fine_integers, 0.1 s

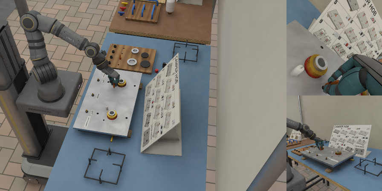R 413 33 68, 4 -8 -100, 94 -33 6, 1, tips 13 29 105, 14 47 106, 6 38 53. Base. Camera 713 -1008 1229, -9 65 -76, 98 17 3
41258,3280,6845,24957,17610,-238,126,1308,2870,10479,1364,4715,10568,554,3796,5276,0,0,0

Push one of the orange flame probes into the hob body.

41198,3354,7032,24957,17610,-240,0,1461,4035,10135,1517,3560,10144,553,3795,5262,0,1,0
